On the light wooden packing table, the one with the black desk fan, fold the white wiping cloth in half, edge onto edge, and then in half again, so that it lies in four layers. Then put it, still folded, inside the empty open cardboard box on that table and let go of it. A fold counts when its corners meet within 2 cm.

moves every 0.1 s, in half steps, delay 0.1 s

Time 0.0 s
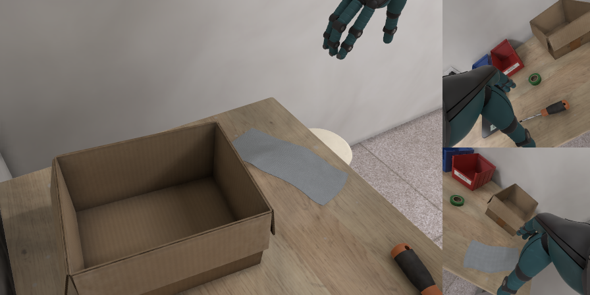C543 R566572398500600500413500450096t515488623i521606624m504606625r487607622e628462462 L604582321500600500587500550096t515512623i521394624m504394625r487393622e684592297

hold
B500498505
B500492517
B500484535
B500476552
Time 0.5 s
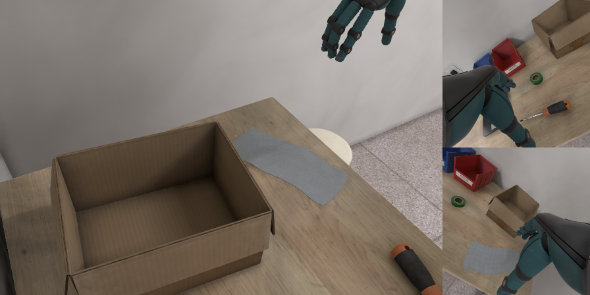C543 R564572396500600500415500447096t515488623i521606624m504606625r487607622e626462462 L604582320500600500585500553096t515512623i521394624m504394625r487393622e684592298

B499471564
B497468571
B495468573
B494469569
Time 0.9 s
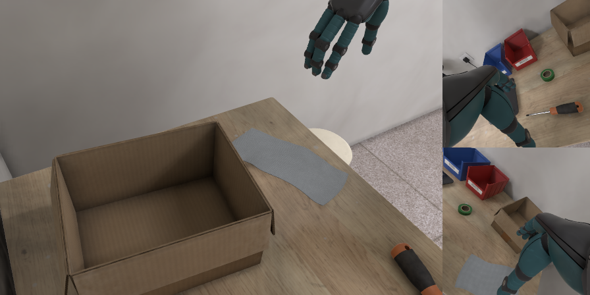C543 R553572382500600500426500433096t515488623i521606624m504606625r487607622e605462459 L606582315500600501574500567096t515512623i521394624m504394625r487393622e689592307

B494474560
B495480547
B496488531
hold
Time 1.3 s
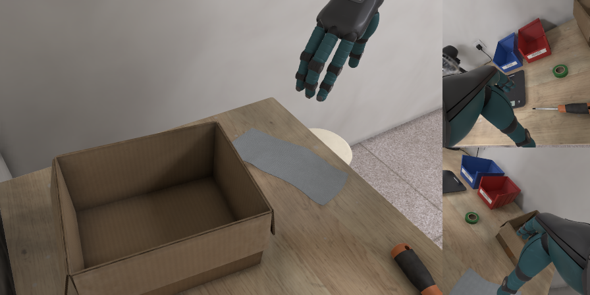C543 R548572370500600500437500422096t515488623i521606624m504606625r487607622e584462453 L610582312500600501563500578096t515512623i521394624m504394625r487393622e694592318

hold
hold
hold
hold
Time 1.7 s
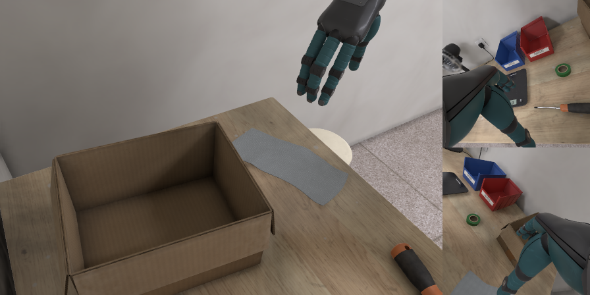C543 R548572369500600500438500421096t515488623i521606624m504606625r487607622e582462452 L611582312500600500562500579096t515512623i521394624m504394625r487393622e695592319

hold
hold
R489514513500484500500t500506501i500494501m500493500r500493500
R479530529500468500500t500512501i500488501m500488500r500488500
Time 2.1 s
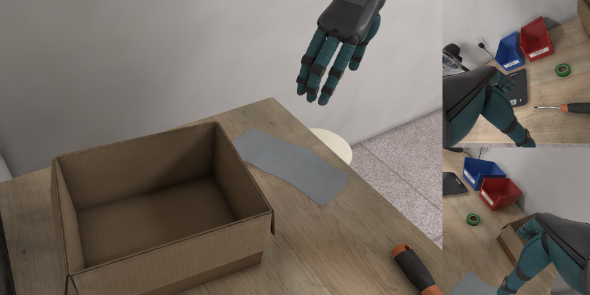C543 R548572369500600500439500421096t515488623i521605624m504606625r487606622e582462452 L611582312500600500562500579096t515512623i521394624m504394625r487393622e695592319

R471540539500460500500t500513501i500486501m500488500r500488500
R473538538500460500500t500512500i500489500m500488500r500488500
R474538536500460500500t500512500i500489500m500488500r500488500
R474538536500460500500t500512500i500489500m500488500r500488500
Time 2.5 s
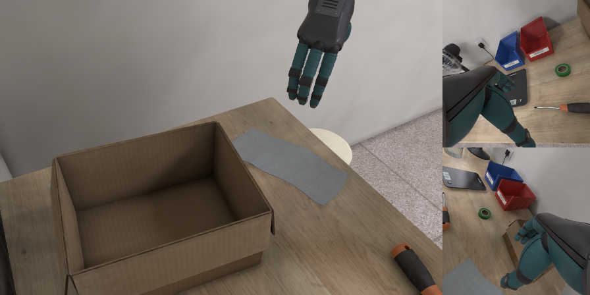C543 R542579376500600500462500407070t515504624i521588626m504590625r488590622e579462448 L611582312500600500562500579096t515512623i521394624m504394625r487393622e695592319

R473540536500460500500t500512500i500489500m500488500r500488500
R473540536500460500500t500511500i500489500m500488500r500488500
R474540536502460499500t500508500i500495500m500495500r500495500
R474540536502460499500t500502500i500496500m500496500r500496500
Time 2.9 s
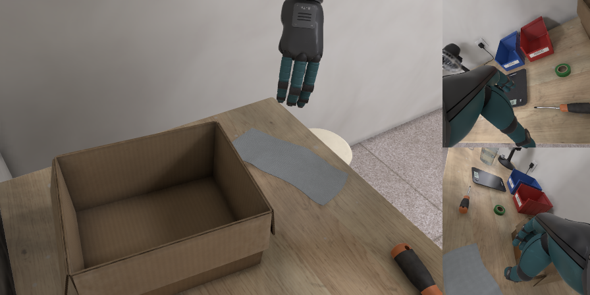C543 R537587383500600499490499401040t515519624i521574626m504574625r488574622e573465443 L611582312500600500562500579096t515512623i521394624m504394625r487393622e695592319

R474540534500460500500t500499500m500499500
R474540534500460500500t500507499i500493499m500496500
R474540534500460500500t500502500i500499500m500499500
R474542534500460500500i500501500
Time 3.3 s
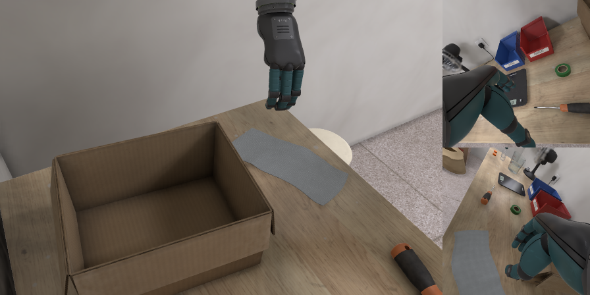C543 R531595390500600500518500402031t515523624i521569625m504571625r488572622e565472439 L611582312500600500562500579096t515512623i521394624m504394625r487393622e695592319

R476542533500460500500
R476544533502460499500
R475544532502462499500
R475544532500462500500
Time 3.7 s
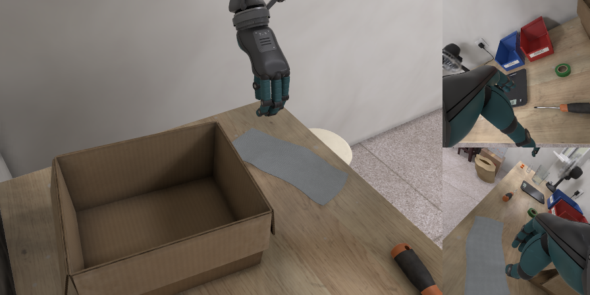C543 R526604397500600500545500411034t515522624i521571625m504571625r488572622e558482438 L611582312500600500562500579096t515512623i521394624m504394625r487393622e695592319

R479544530500460500500
R481548528500460500500
R483550521500460500500
R486548518500464500500
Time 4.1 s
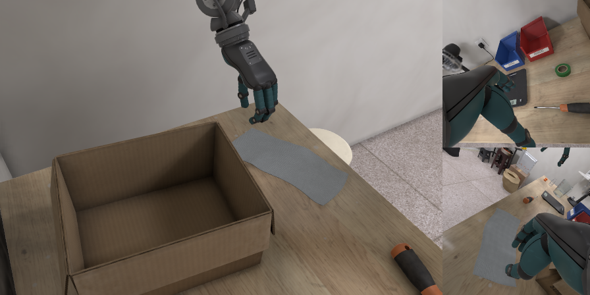C543 R522613402500600500568499426034t515522624i521571625m504571625r488572622e553494438 L611582312500600500562500579096t515512623i521394624m504394625r487393622e695592319

R492530510501476502500
R497512505
hold
hold
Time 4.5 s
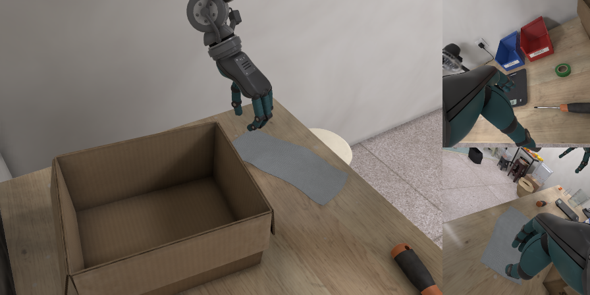C543 R521619404500600500578500437034t515522624i521571625m504571625r488572622e550502437 L611582312500600500562500579096t515512623i521394624m504394625r487393622e695592319

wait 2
Re505510517
Re509520533
Re513524540
R499500498e512526536
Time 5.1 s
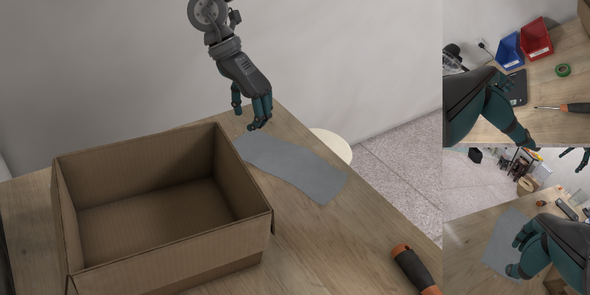C543 R521618404500600500577500437034t515522624i521571625m504571625r488572622e551504440 L611582312500600501562500579096t515512623i521394624m504394625r487393622e694592319

R499502498e514530538
Re513530534
Re515526531
R502500499e514526527
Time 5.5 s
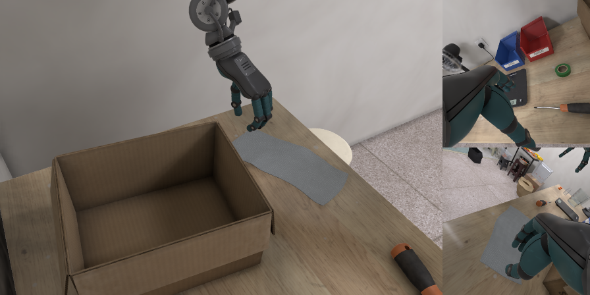C543 R521619404500600500577500437034t515522624i521571625m504571625r488572622e554509448 L611582312500600501562500579096t515512623i521394624m504394625r487393622e694592319

R499506496e514544529
R490524494
R485540498
R487552499500502500500e535626524
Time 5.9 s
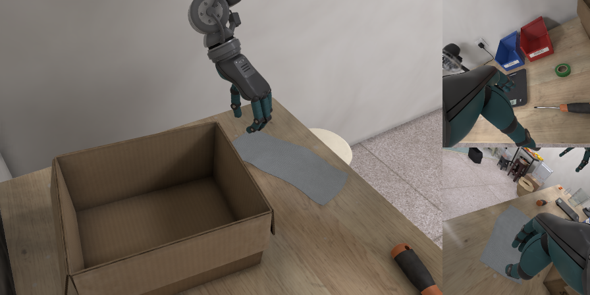C543 R520620404500600500578500437034t515522624i521571625m504571625r488572622e557518454 L611582312500600501562500579096t515512623i521394624m504394625r487393622e695592319

R493550496500502500500
R497546497
R497536497
R500530500
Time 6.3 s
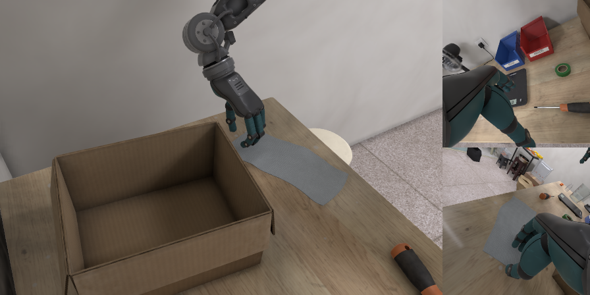C543 R518630403500600499577500436034t515522624i521571625m504571625r488572622e563539456 L611582312500600500562500579096t515512623i521394624m504394625r487393622e694592319

R500520500
R501512502
R502512501502500499500
Rt499499500
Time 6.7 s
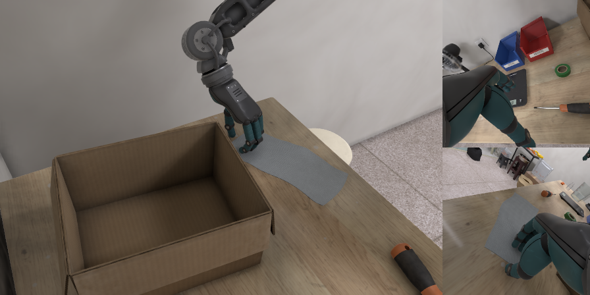C543 R517633403500600499577499436033t516523624i521571625m504571625r488572622e563542455 L611582312500600500562500579096t515512623i521394624m504394625r487393622e694592319

hold
Rt499503500i500497500m500497501r500496500
R503510503t499504500i500495500m500496500r500495500
R501506504m500496500r500495500
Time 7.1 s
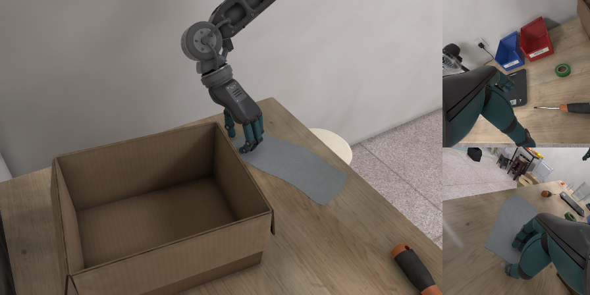C543 R517633403501600500577499436033t516523624i521571625m504571625r488571622e563543454 L611582312500600501562500579096t515512623i521394624m504394625r487393622e694592319

R502506501t499505500i500495500m500496500r500495500
R506506498t499505500i500495500m500496500r500495500
R508506498t500505500i500495500m500496500r500495500
R510506497t500506500i500495500m500496501r500495500
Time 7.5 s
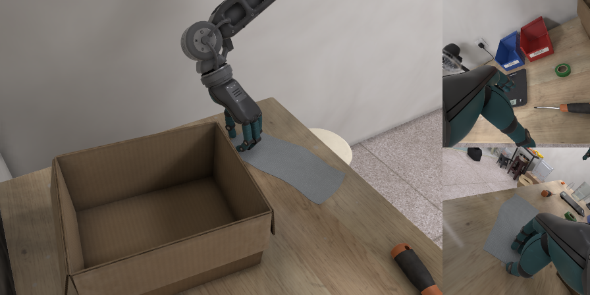C543 R517633403500600500577500436024t515526625i521565625m504565625r488564622e563542454 L611582312500600501562500579096t515512623i521394624m504394625r487393622e694592319

R509506495t500506500i500495500m500496501r500494500
R509506495t500506499i500495500m500495500r500494500
R510506497t500507499i500495500m500495500r500494500
R510506497t500507500i500495500m500495500r500494500
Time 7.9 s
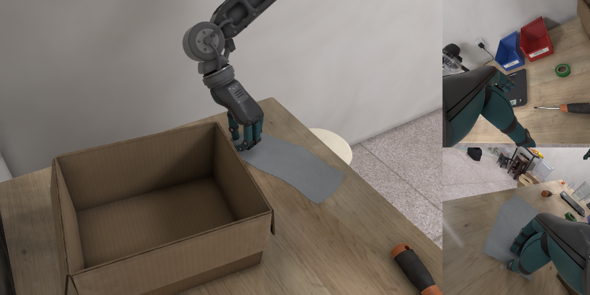C543 R518633402500600500577500436013t515531625i521559626m504559625r488557622e563542455 L611582312500600501562500579096t515512623i521394624m504394625r487393622e694592319

R508506498i500495500m500496500r500494500
R508506498t500505500i500495500m500496500r500494500
R508506498t500507499i500494499m500495500
R508506498t500508499i500494499m500495500
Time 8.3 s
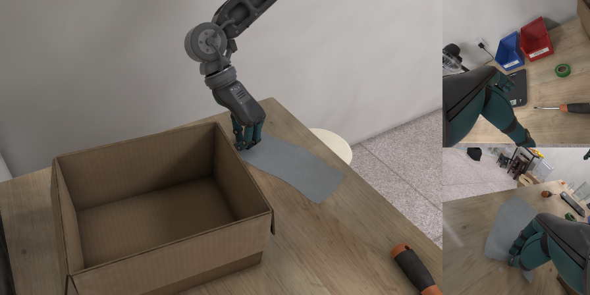C543 R519632402500600500577500436002t515536625i521553626m504553625r487549622e563541455 L611582312500600501562500579096t515512623i521394624m504394625r487393622e694592319

R508496498501500502500t500507499i500494499m500495500
R510482497503500505500t500508498i499496499m500499499
R513466494507500511500t501515495i499493497m500497498
R513454488510500514500t501520493i498490496m500495497
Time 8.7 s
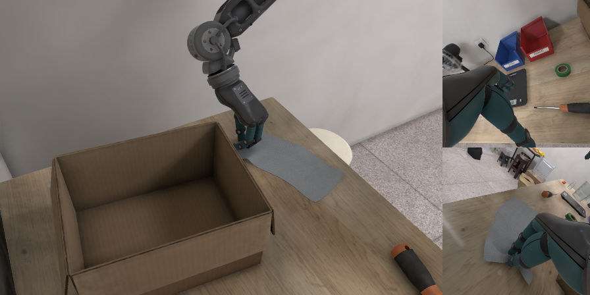C543 R521631401498600501577502436000t515536626i522552626m504550626r487547622e562538456 L611582312500600500562500579096t515512623i521394624m504394625r487393622e694592319

R523450477512498513500t502521493i499489496e457342456
R535448468514498515500e462346438
R544446463515500519500
R554452463516502521500
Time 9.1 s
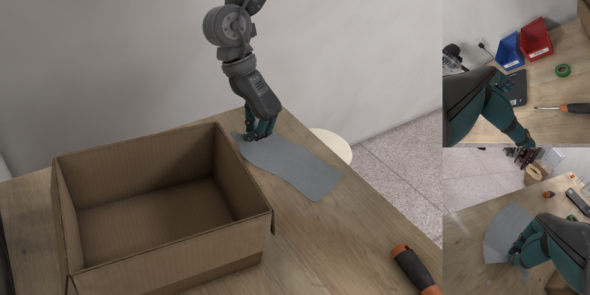C543 R525622397488599510577515438000t515538626i522552626m503551626r487547622e555509449 L611581312500600500562500579096t515512623i521394624m504394625r487393622e695591319

R556460460515500519500
R554472461512500515500
R539484469509500510500
R521494486503500505500
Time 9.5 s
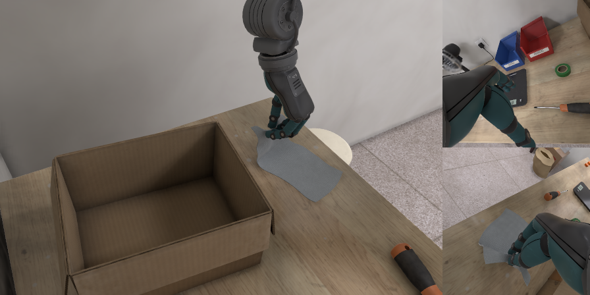C543 R535614390475595521573532440000t515538626i522552626m503551626r487547622e554489438 L611582312500600500562500579096t515512623i521394624m504394625r487393622e694592319

R505498497
hold
hold
hold
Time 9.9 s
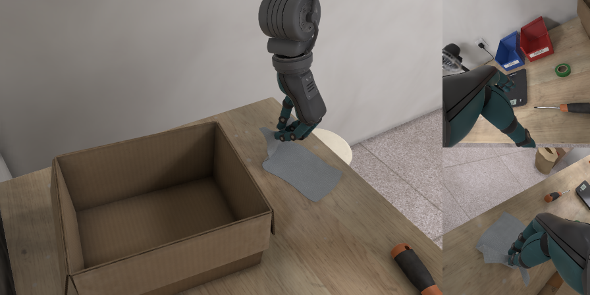C543 R538613389473594522572535440000t515538626i522552626m503551626r487547622e554486434 L611582312500600500562500579096t515512623i521394624m504394625r487393622e694592319

R515500488506502507500
R534500472512504513500
R553506459515504519500
R558516455515502519500
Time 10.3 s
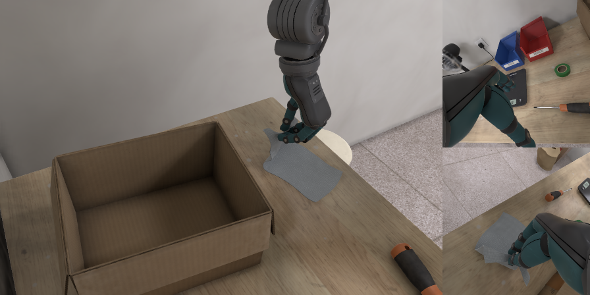C543 R541613386469591526569541441000t515538626i522552626m503551626r487547622e554482427 L611582312500600501562500579096t515512623i521394624m504394625r487393622e694592319

R549524466514500515500e512478337
R535526476509500510500e508504398
R525524485506500507500e496518455
R524522487505500505500e490524480
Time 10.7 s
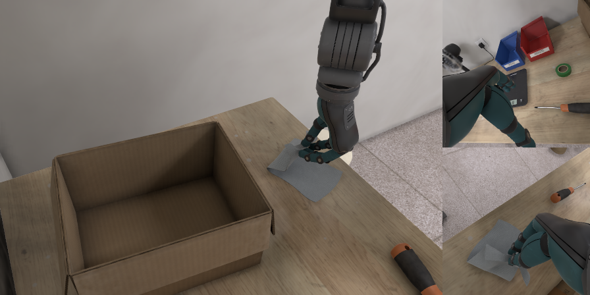C543 R550617380460585535564553445000t515538626i522552626m503551626r487547622e556477396 L611582311500600500562500579096t515512623i521394624m504394625r487393622e694592319

R521526484503502505500e488528487
R520536482e483540492
R519542485e477550506
R514540490e473552524
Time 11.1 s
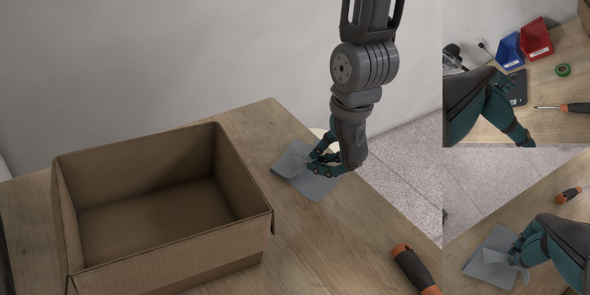C543 R554622377457582537562557446000t515538626i522552626m503551626r487547622e553483392 L611582312500600500562500579096t515512623i521394624m504394625r487393622e694592319

R507530494e477544531
R501516498e487526522
hold
hold
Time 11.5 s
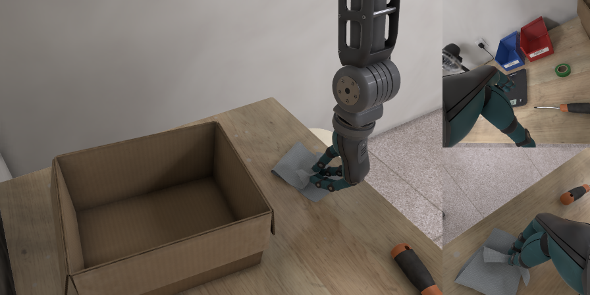C543 R556629375457582538562557446000t515538626i522552626m503551626r487547622e549491397 L611582312500600501562500579096t515512623i521394624m504394625r487393622e694592319

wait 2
Rt501516494i498492497m501497498r500502500
Rt501504497i499504500m501505499r500508500
Rt500493499i499511500m500513500r500513500
Rt500490499i500512499m500513500r500515500
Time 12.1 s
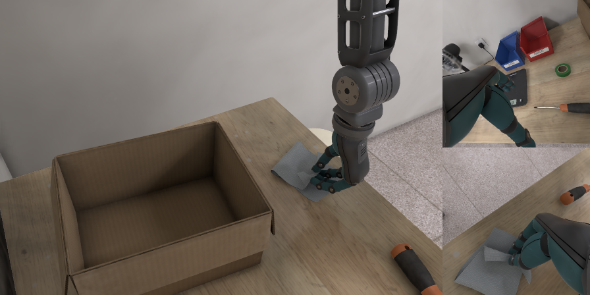C543 R556629375457582537562557446001t515539624i521555626m504554625r487552622e549491397 L611582312500600500562500579096t515512623i521394624m504394625r487393622e694592319

Rt500489500i500510499m500509500r500511500
Rt500495500
Ri500501500
Rt500498500i500502500m500502500r500502500
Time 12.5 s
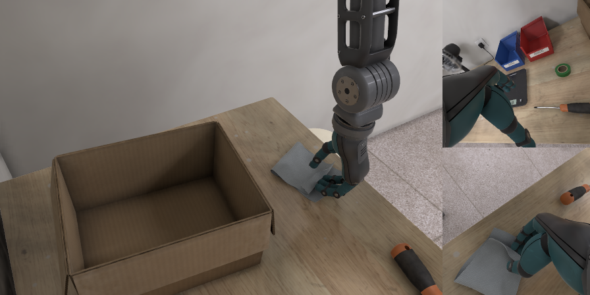C543 R556629375457582537562557446022t515528624i521566625m504565625r487566622e549491397 L611582312500600500562500579096t515512623i521394624m504394625r487393622e694592319

R510494491r500502500e498502509
R523484479e496506522
R528470474497500497500e495498543
R520456480492500492500t500497500i500502500m500503500r500503500e499490566
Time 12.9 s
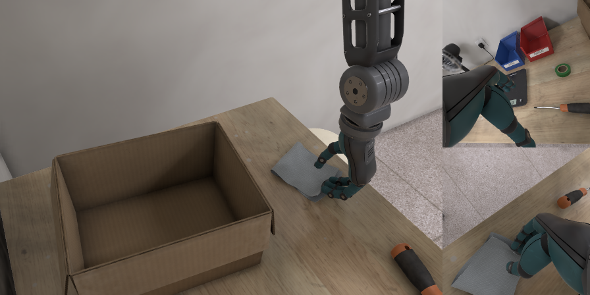C543 R559627373457582537562557446025t515527624i521567625m504567625r487568622e549491399 L611582312500600500562500579096t515512623i521394624m504394625r487393622e694592319

R498452501487498483500t500495500i500504500m500504500r500504500e501492612
R479456520481498476500t500496500e508510653
R467470538478498471500
R463486545475496469500
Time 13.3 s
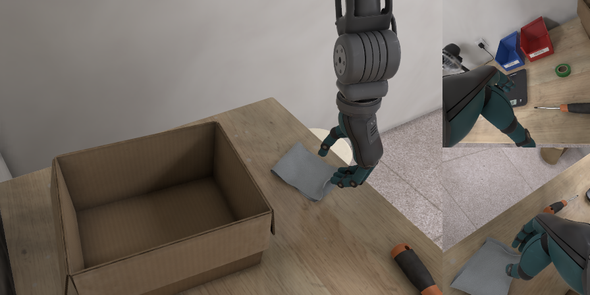C543 R558618373468591528569542441033t515523624i521571625m504571625r487571622e549491420 L611582312500600501562500579096t515512623i521394624m504394625r487393622e695592319

R465502549475494469500
R468510550475494469500
R468514550475494469500
R467516548476496471500
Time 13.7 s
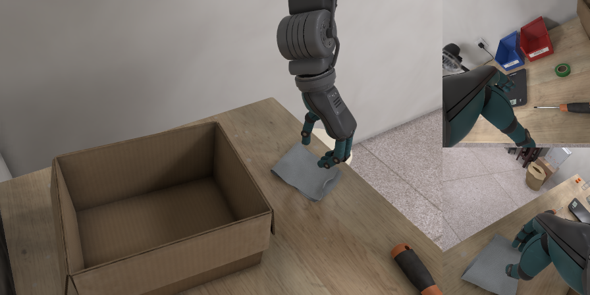C543 R552618382488599510577516438034t515522624i521571625m504571625r487572622e555503448 L611582312500600501562500579096t515512623i521394624m504394625r487393622e695592319

R478512535484496479500
R490506517493498489500
hold
hold
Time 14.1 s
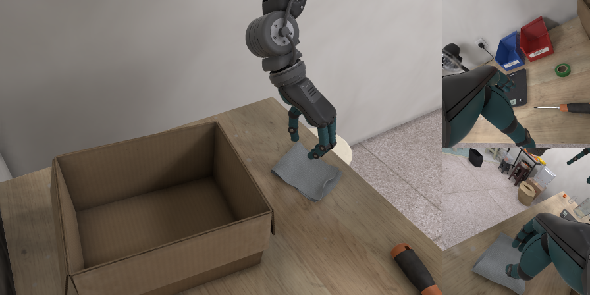C543 R549620387501600500579499439034t515522624i521571625m504571625r487572622e557508453 L611582312500600501562500579096t515512623i521394624m504394625r487393622e695592319

hold
R488512509501498502500
R477524516500496500500
R475534521500494500500
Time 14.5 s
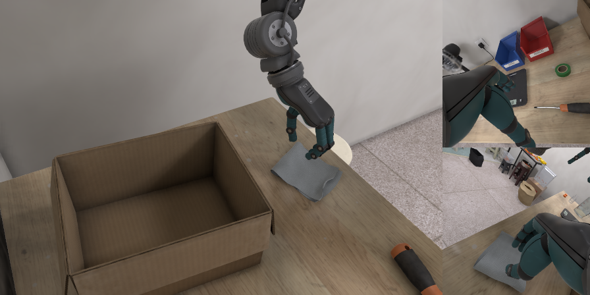C543 R547621388500600500580500440034t515522624i521571625m504571625r487572622e557509453 L611582312500600500562500579096t515512623i521394624m504394625r487393622e695592319

R478538518500494500500
R483540513
R488540508500498500500
R493536504
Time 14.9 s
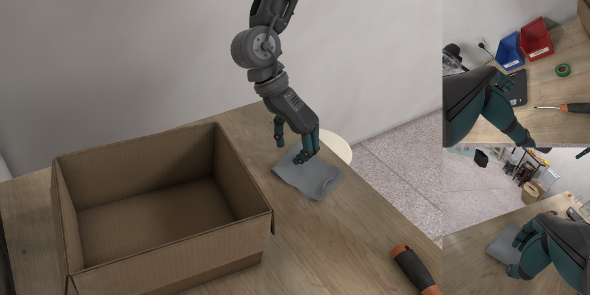C543 R543629391501600500582499442034t515522624i521571625m504571625r487572622e558519455 L611582312500600500562500579096t515512623i521394624m504394625r487393622e695592319

R496528501t500505500i500496500m500495500r500494499
R502514499
R503504497i500496500m500495500r500494500
R504504499t500504500i500496500m500496500r500495500
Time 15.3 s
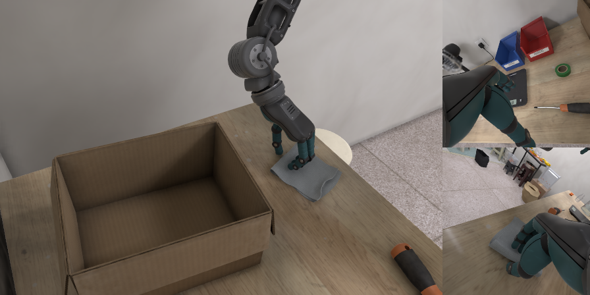C543 R543633391501600499582499443026t515527624i521568625m504567625r487566621e559526455 L611582312500600500562500579096t515512623i521394624m504394625r487393622e695592319

R506504498i500496500m500496500r500495500
R506504498t500503500i500496500m500496500r500495500
R506504498t500503500i500496500m500496500r500495500
R506504498t500504500i500496500m500496500r500495500
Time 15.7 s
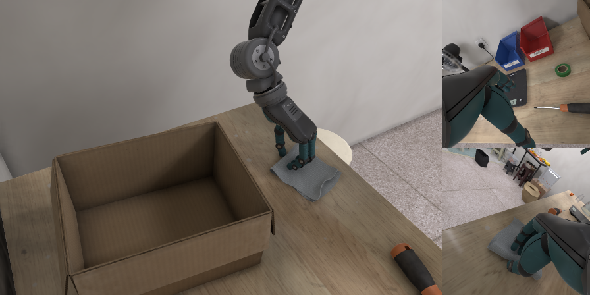C543 R544633391501600499582499443018t515530624i521564625m504562625r487560622e559526455 L611582312500600500562500579096t515512623i521394624m504394625r487393622e695592319

R508504498t500504500i500496500m500496500r500495500
R507504496t500505500i500496500m500496500r500495500
R507504496t500506500i500496500m500496500r500495500
R507504496t500507499i500496500m500496500r500495500
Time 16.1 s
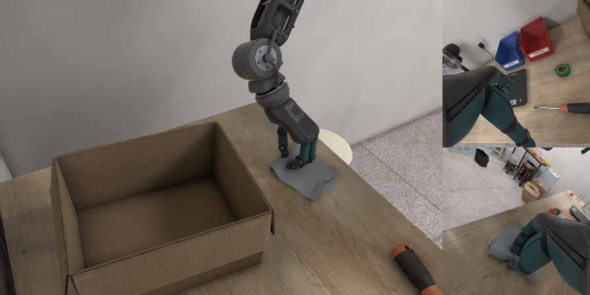C543 R544633390500600500582499443012t514531625i521559625m504557625r487554622e559526455 L611582312500600500562500579096t515512623i521394624m504394625r487393622e695592319

R510504497t501508499i500496500m500496500r500494500
Rt501507499i500496500m500496500
R504502501501500502500t501506499i500496500m500496500
R504492499503500505500i500496500m500496500
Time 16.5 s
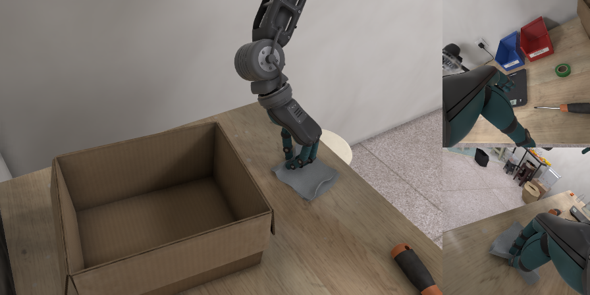C543 R545633389500600500582500443002t514536625i521554625m504553625r487548622e559526455 L611582312500600500562500579096t515512623i521394624m504394625r487393622e695592319

R507480496507502511500t501502500i500495500m500495500
R510468489512504515500i500495499m500495500
R513462486515504519500t501505499i500498499m500499499
R519460478516504523500t501513496i499495498m500497498
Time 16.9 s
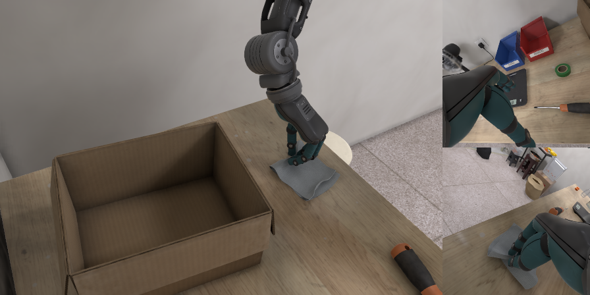C543 R547628388492599506581510442000t515536625i521551626m504549626r487547622e558519455 L611582312500600500562500579096t515512623i521394624m504394625r487393622e695592319

R526460474516504523500t502518494i499492497m500496497
R531466469516504523500t502519493i499490496m501494497
R530476471516504523500
R520486480510504516500
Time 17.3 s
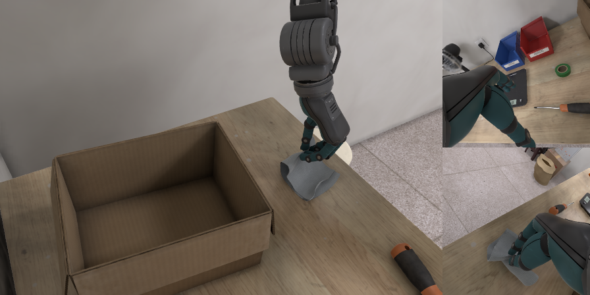C543 R551621384477596518576529442000t514538625i522551626m504550626r487547622e557510452 L611582312500600500562500579096t515512623i521394624m504394625r487393622e695592319

hold
hold
R498500501
hold
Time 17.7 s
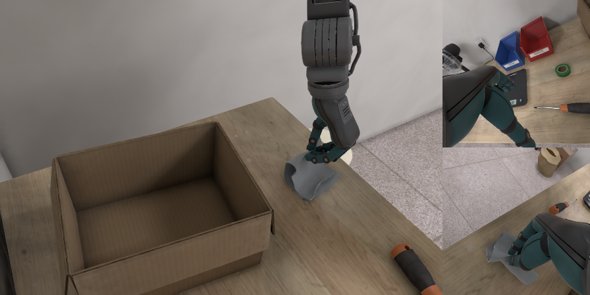C543 R553620382472594521574535442000t514538625i522551626m504550626r487547622e557510452 L611582312500600500562500579096t515512623i521394624m504394625r487393622e695592319

R506502492505502505500
R517502479512504513500
R523506471518508520500
R521512470521510523500e541670522
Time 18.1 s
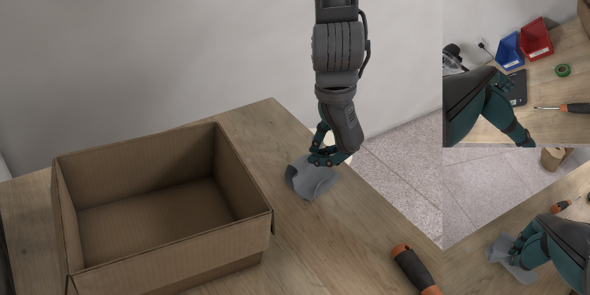C543 R555620380468591527571542443000t514538625i522551626m504550626r487547622e557516453 L611582312500600501562500579096t515512623i521394624m504394625r487393622e695592319

R515518471518508522500e541658499
R514526474512506515500
R509530479506506509500
R507532488
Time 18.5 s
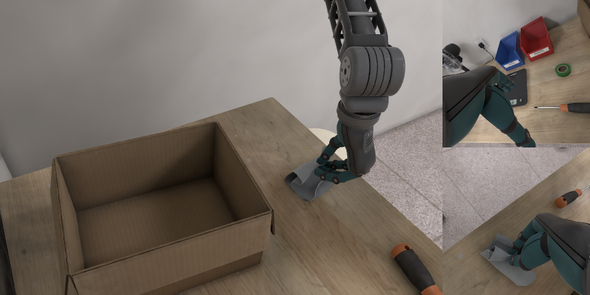C543 R557624375459583538561556444000t514538625i522551626m504550626r487547622e564545454 L611582312500600500562500579096t515512623i521394624m504394625r487393622e695592319

R505524495501502502500t502516495i498492497m500496498r500501500
Rt502506497i499500499m500503499r500508500
Rt501495499i499511500m500511499r499518502
R500500500t501490500i500513500m500514500r500513500
